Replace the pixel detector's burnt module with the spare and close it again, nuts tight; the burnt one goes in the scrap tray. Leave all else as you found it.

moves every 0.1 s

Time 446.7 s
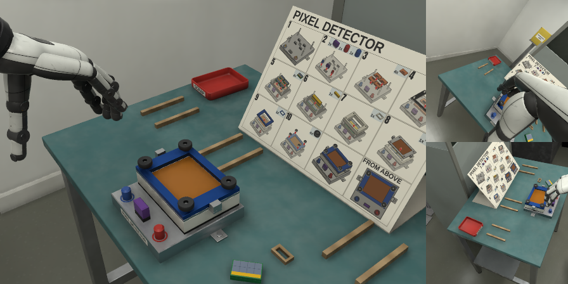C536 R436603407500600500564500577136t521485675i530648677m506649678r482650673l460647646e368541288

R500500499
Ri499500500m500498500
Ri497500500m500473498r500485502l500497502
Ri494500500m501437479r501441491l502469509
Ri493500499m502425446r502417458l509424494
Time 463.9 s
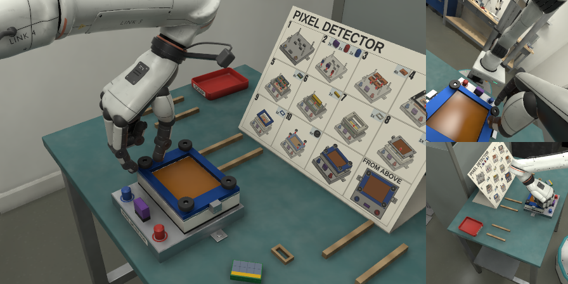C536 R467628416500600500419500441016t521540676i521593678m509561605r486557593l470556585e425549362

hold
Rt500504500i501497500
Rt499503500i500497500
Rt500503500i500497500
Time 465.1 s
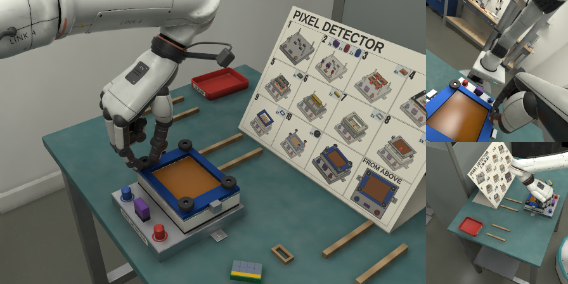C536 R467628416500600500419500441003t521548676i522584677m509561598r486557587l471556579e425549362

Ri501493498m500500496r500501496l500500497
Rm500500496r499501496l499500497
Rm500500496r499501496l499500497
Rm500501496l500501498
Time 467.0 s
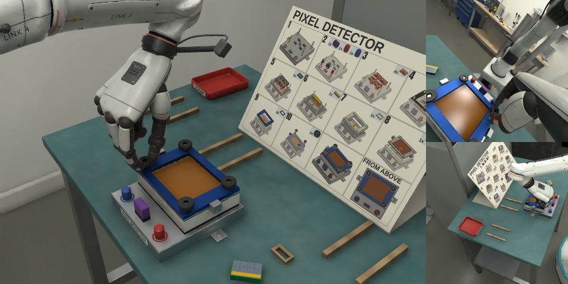C536 R467628416500600501438501421004t522548676i522584677m510564589r486562579l469560572e423548363

R499499499500485500500
R499499499500485500500
R500499499499485499500
R499499499499485499500
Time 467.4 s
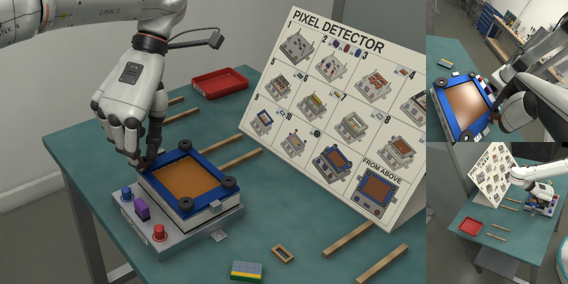C536 R467628416500600501455501410004t522548676i522584677m510564589r486562579l469560572e420548363

R499499499500485500500
R500499499500485500500
R499499499500485500500
R499499499500485500500
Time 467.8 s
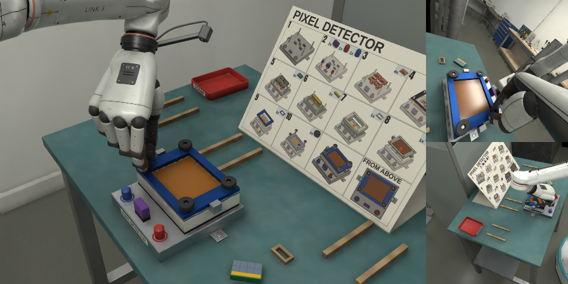C536 R467628416500600500477500403004t522548676i522584677m510564589r486562579l469560572e417547362

R500499499500485499500t498509498i501492498
R500499499500485499500
R499499499500485500500
R499499499500486500500
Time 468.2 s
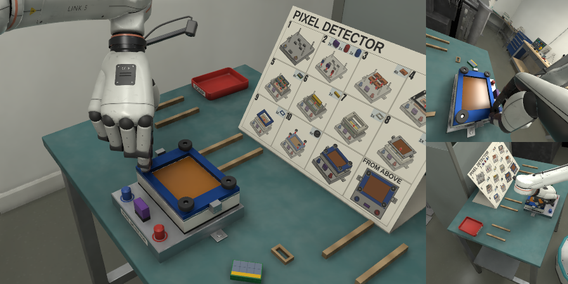C536 R467628417500600500504500400004t521548677i522584677m510564589r486562579l469560572e414545359

R499499499500492500500
hold
hold
R499499499500498500500
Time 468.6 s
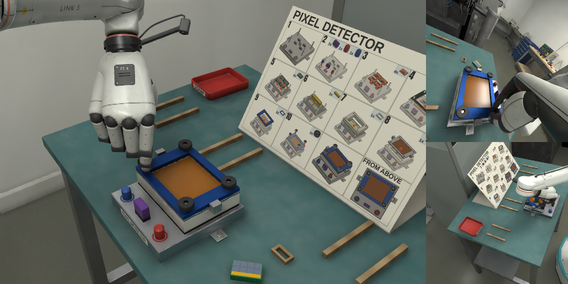C536 R467628417500600500511500401004t521548677i522584678m510564589r486562579l469560572e413545358

R500499499500489500500
R500499499501480500500
R499499499501476499500
R499499499500475499500
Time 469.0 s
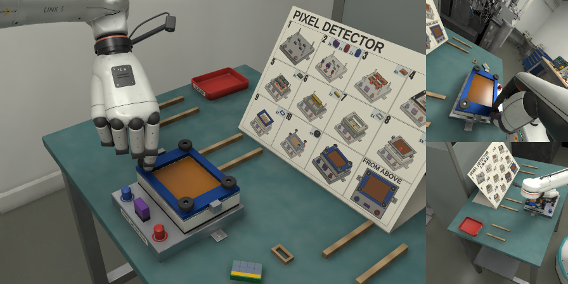C536 R467628417500600500536500407004t521548677i522584678m510564589r486562579l469560572e410543353

R499499500500475500500
R499499499500476500500
R499499499501477500500
R500498500501477500500
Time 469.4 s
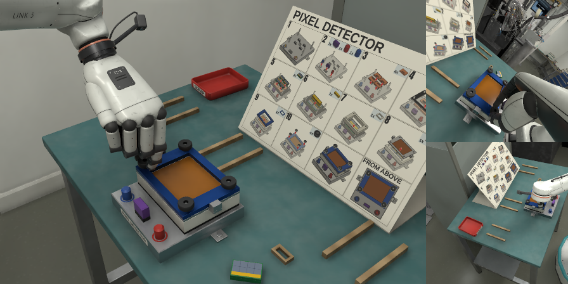C536 R467628417499600500568500426004t521548677i522584678m510564589r486562579l469560572e405541344

R500498499501478499500
R499499499501478499500
R499499499500479500500
R499499499500479500500
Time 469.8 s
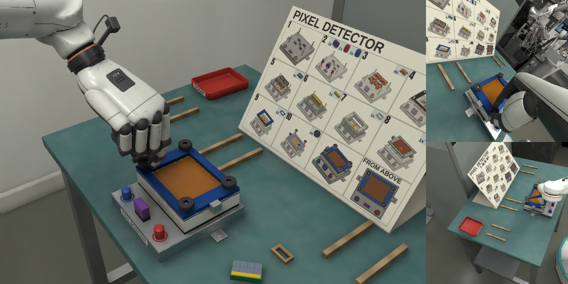C536 R467628418499600499588500453004t521548677i522584678m510564589r486562579l469560572e401540334

R499499499501479500500
R500498499501479500500
R500498499501480500500
R500499499501481500500
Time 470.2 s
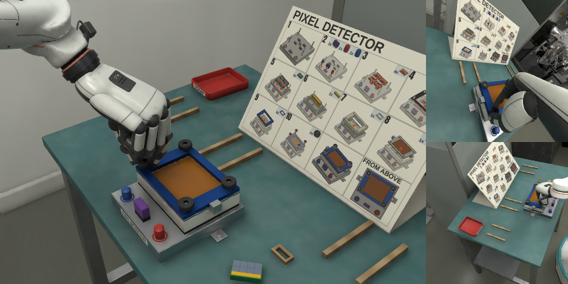C536 R467627418499600499598500479004t521548677i522584678m510564589r486562579l469560572e397540325

R500499499501481500500
R500498499501481500500
R499499499502480500500
R500499499502480500500
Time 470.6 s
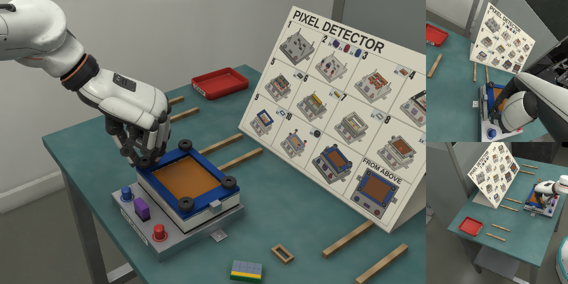C536 R466628418499600499599501513004t520549677i522585678m510564589r486562579l469560572e393541316

R500499499501480500500
R500499499501481500500
R500498499501482500500
R500499499501489500500
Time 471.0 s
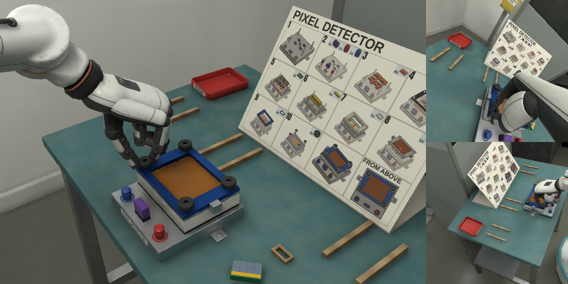C536 R466627418500600498591501541004t520548677i522585678m510564589r486562579l469560572e389543311

hold
hold
R500500500500500500500
R500499500
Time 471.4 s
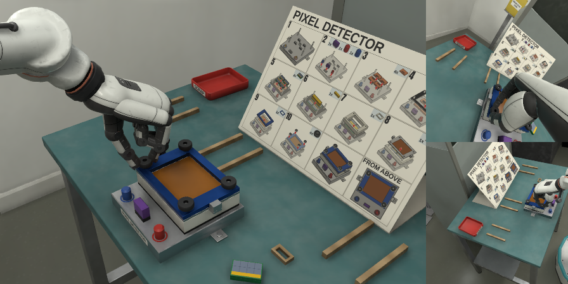C536 R466627418500600499590501544004t520548677i522585678m510564589r486562579l469560572e388543311

hold
hold
R501498500
hold
R500500500
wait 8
R501499500t502509497
hold
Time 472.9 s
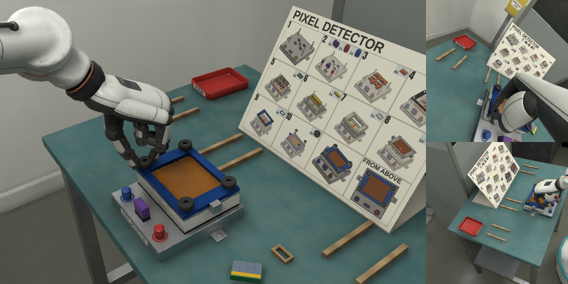C536 R466627418500600499590501544005t520548677i522584678m510564589r486562579l469560572e388543311

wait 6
R500500500t501506498i501495498
Rt500501500i500499500
Rt500499500i500501500
Rt500499500i500501500
Rt500498500i500502500
Ri500503500
Rt500495500i499506500m500499504r500498503l500499503
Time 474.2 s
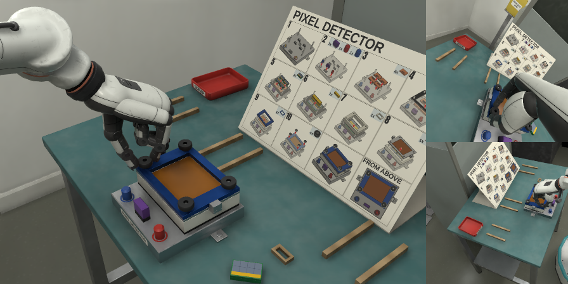C536 R466627418500600499590501544010t520544677i522588678m510563590r486561579l469559572e388543311

Rt501495500m500499508r500498507l501497507
Rm499499508r500498507l501496508
Ri500501500r500499508l501498507
Ri500501500m500500503r500498507l500499505
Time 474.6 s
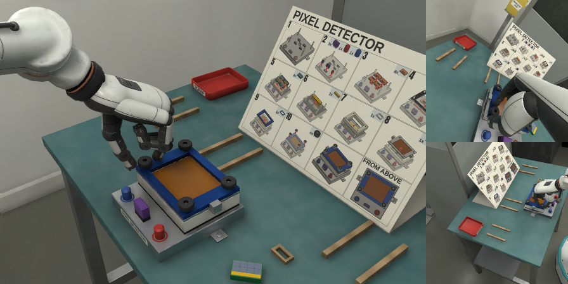C536 R466628418500600499590501544016t521540677i521592678m509562598r486558589l470556582e388543311

Rm500500503r500498506
Rm500500503r500499503l500500502
Rm500500503
Rm500500503
Rm500500503
Rm500500503
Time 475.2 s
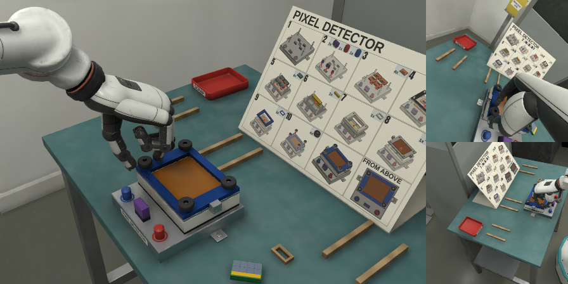C536 R466628418500600499590501544016t521540677i521593678m509562603r486557593l470555585e388543311

hold
hold
hold
R500499499500503500500
R500499499500510500500
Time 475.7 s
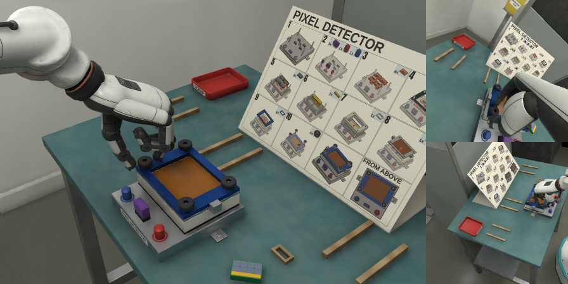C536 R466627418500600499591501541016t521540677i521593678m509562605r486557593l470555585e388543311

R500500499500517500500
R500500499500520500500
R501500499500520500500
R501500500499520500500
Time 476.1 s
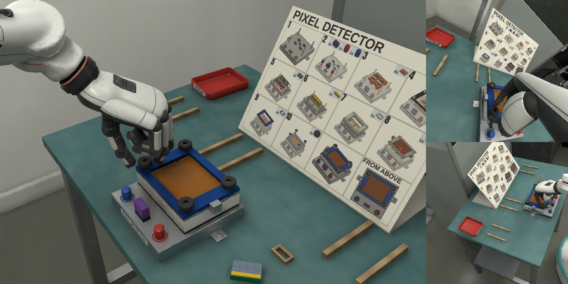C536 R466627417500600500599500512016t521540677i521593678m509562605r486557593l470555585e392542315

R500501500499520500500
R500500500499520500500
R500500499499520501500
R500500499499519501500
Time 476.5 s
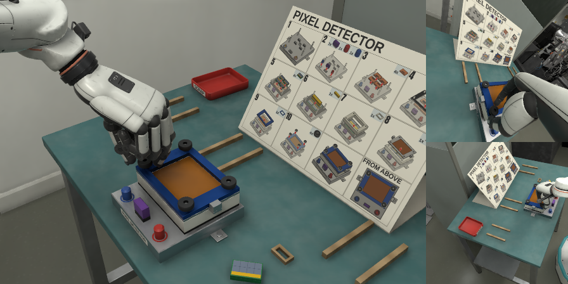C536 R466627417499600500598501481016t521540677i521593678m509562605r486557593l470555585e397540323

R500501499499520500500
R500501500499521500500
R500500500499521501500
R500500500500521501500
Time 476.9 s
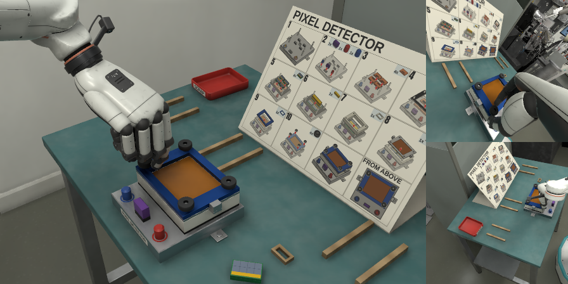C536 R466627417499600500587501451016t521540677i521593678m509562605r486557593l470555585e400540333

R500500500500521500500
R500500499499522500500
R500501499499522501500
R501501500500523501500
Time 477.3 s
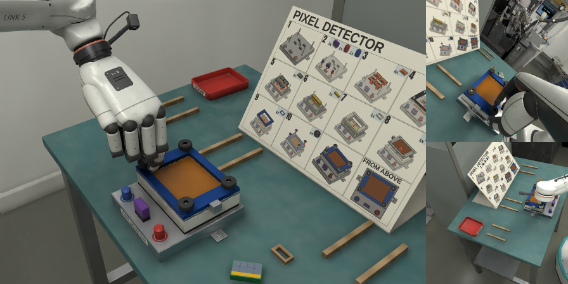C536 R466627417500600501566501425016t521540677i521593678m509562605r486557593l470555585e404540343

R501500499500523501500
R500500499499524501500
R500500499499524501500
R500500499500524500500
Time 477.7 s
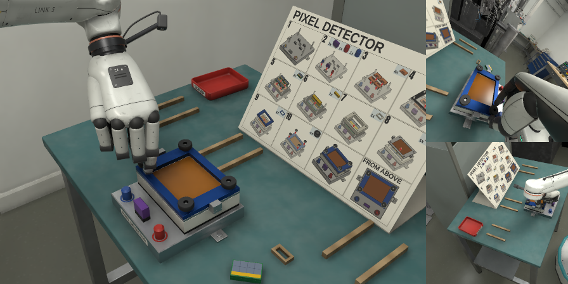C536 R467627417500600501535501406016t521540677i521593678m509562605r486557593l470555585e409542352

R501500499500527500500
R500500499500528501500
R500501499500528501500
R500500499500528501500
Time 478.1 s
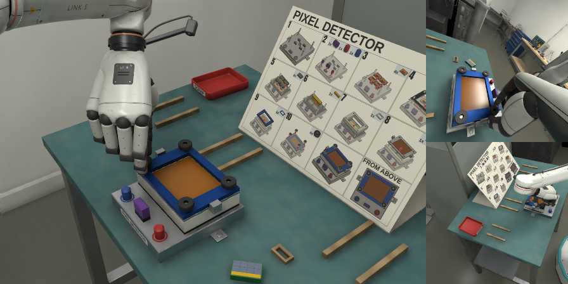C536 R467627417500600501497501400016t521540677i521593678m509562605r486557593l470555585e415545360

R501500499500529501500
R501500498500530501500
R500500498501530500500
R500499498501530500500
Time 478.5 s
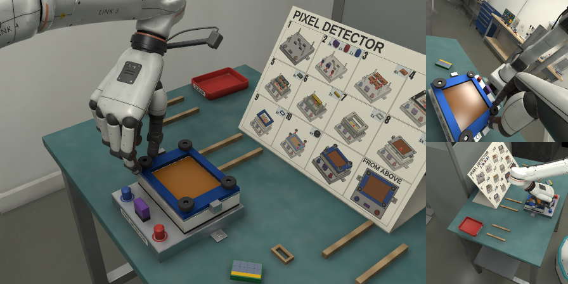C536 R467628417501600501448501414016t521540677i521593678m509562605r486557593l470555585e421548363

R500499498501530501500
R500500499501527501500
R500499499501524500500
R499499498501522500500
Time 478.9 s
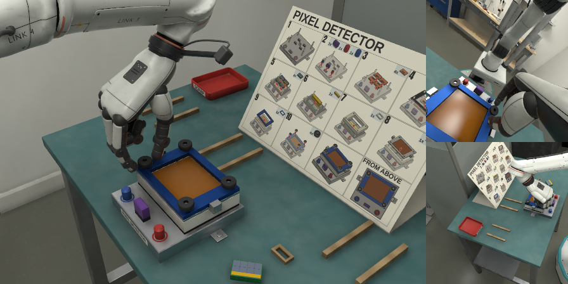C536 R466628417501600500419501442016t521540677i521593678m509562605r486557593l470555585e425549362

R499499498501521500500
R500499499501513500500
R500499499501504500500
hold
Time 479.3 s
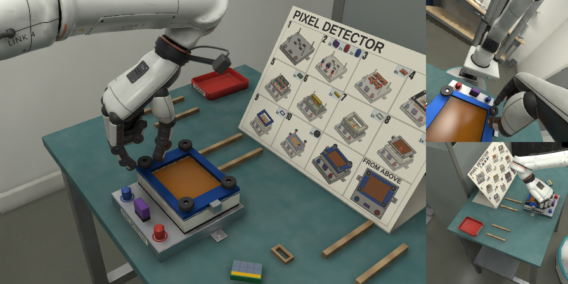C536 R466628416501600500410501456016t521540677i521593678m509562605r486557593l470555585e425548360

hold
hold
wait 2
Rt500505500i500496500
hold
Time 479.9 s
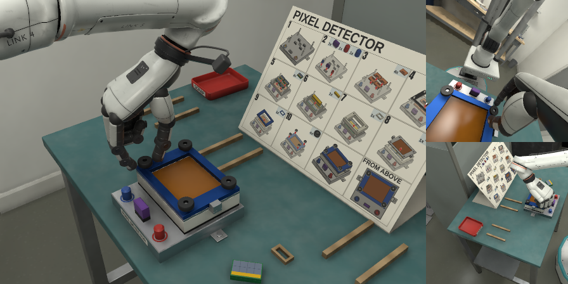C536 R466628416501600501410501456012t521543677i521591678m509562605r486557593l470555585e425548360

Rt500505500i500496500
Rt500499500i500496500
Rt500499500i500496500
Rt500503499i500498499
Rt501508498i501495498m500500498r500500498l500500498
Rt501511497i501492497m500499495r500500496l500500496
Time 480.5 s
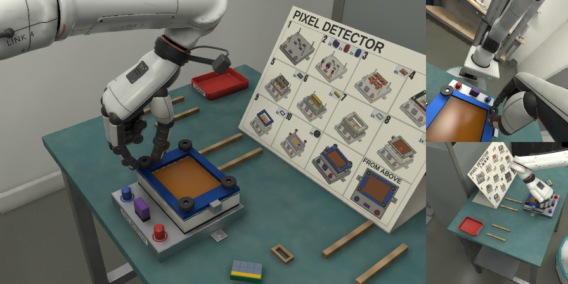C536 R466628416501600501410501456009t521544676i522588678m509562605r486557593l470555584e425548360

Rt501511498i501491498r500500496l501500496
Rt501510498m500500495r500500496l501501496
Rm500500495r500501496l501501496
Rm500500496r500501496
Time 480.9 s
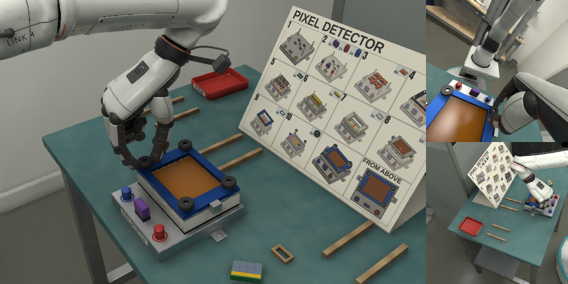C536 R466628416501600501410501456008t521545677i522587678m509562598r486557587l471556578e425548360

Rm500500496r500501496l500501497
Rm500500496r500501496l500501497
Rm500500496r500501496l500501497
Rm500500496r500501497l499501498
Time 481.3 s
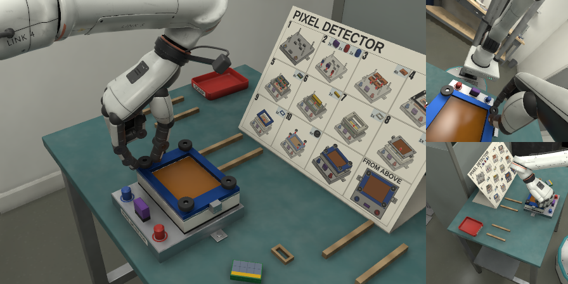C536 R466628416501600501410501456008t521545677i522587678m509562594r486558583l470558575e425548360

hold
Rm500502498r500502498l499501499
hold
hold
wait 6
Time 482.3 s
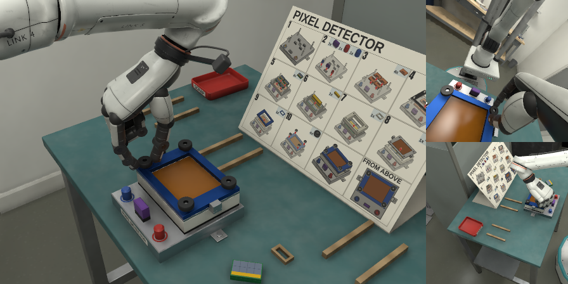C536 R466628416501600501410501456009t521545677i522587678m510564590r486561579l469559573e425548360

R499499498500496500500
R499499498500486500500
R500499499500478500500
R500499499500476500500
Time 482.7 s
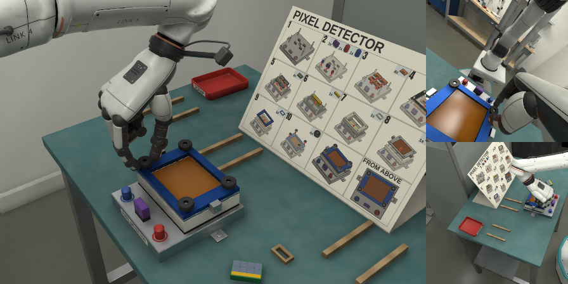C536 R466627416500600502423501436009t521545677i522587678m510564590r486561579l469559573e424548361

R499500499499475500500
R499500499499472500500
R500499500499467500500
R500499499500462499500
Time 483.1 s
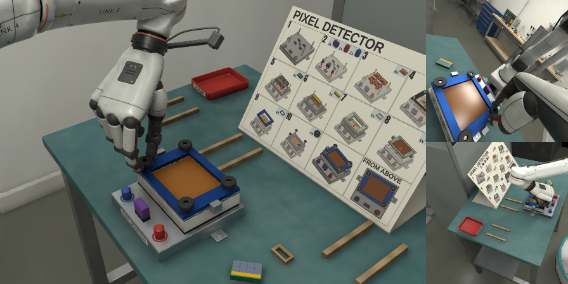C536 R467628417499600502461501408009t522545677i522588678m510564590r486561579l469559573e421548363

R499499499500463499500
R499499499499467499500
R500499499499469499500
R500499499500470499500
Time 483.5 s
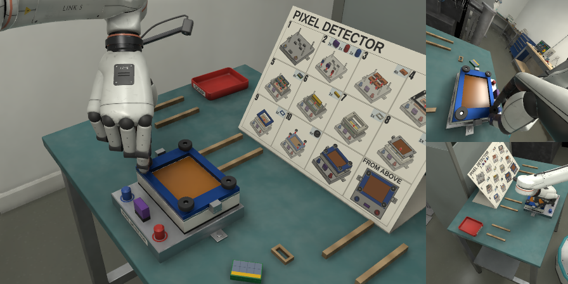C536 R467627417499600501512501401009t522545677i522588678m510564590r486561579l469559573e414545359

R499499499500472500500
R500499499500474500500
R500499499500476499500
R499498499500476499500
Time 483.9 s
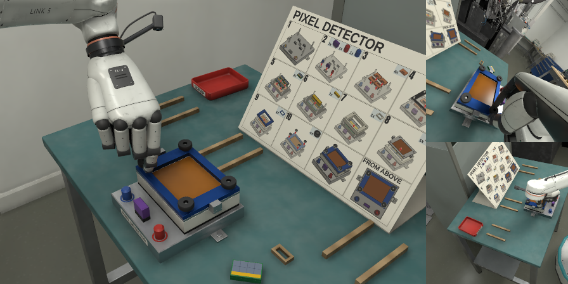C536 R466627417499600500550500413009t522545677i522588678m510564590r486561579l469559573e408542351

R499498499501476499500
R500499499501477500500t499509497m500501499
R500499499501478500500
R500499499501479499500
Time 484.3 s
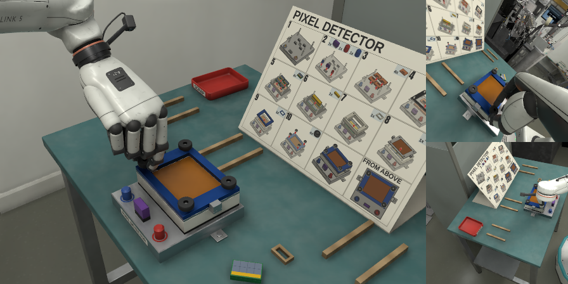C536 R467627417499600500577501436009t522546676i522588678m510564589r486561579l469559573e404540341

R499498499501479499500
R500498499500478500500
R500499499500479500500
R500499499501480500500
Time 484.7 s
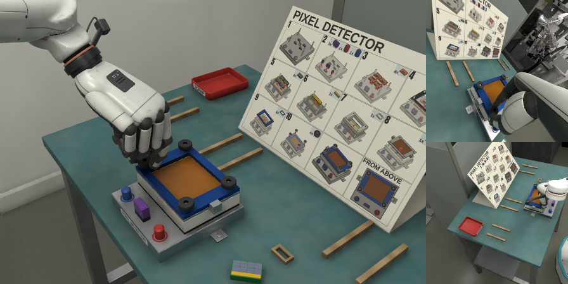C536 R466627417499600498592500461009t522546676i522588678m510565589r486561579l469559573e400540331

R500498499501480500500
R500498499501481500500
R500499499501480500500
R500499499501480500500
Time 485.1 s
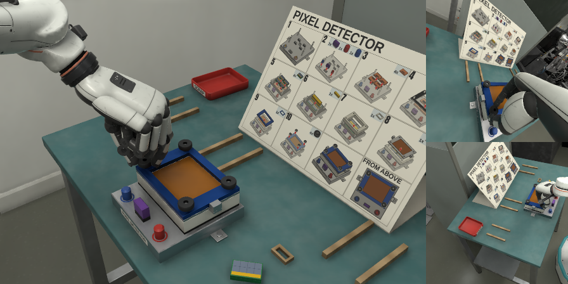C536 R466627417499600498600501495009t522546676i522588678m510565589r486561579l469559573e396540322

R500498499502481500500
R500498499502480500500
R500499499501480500500
R500499499501481500500
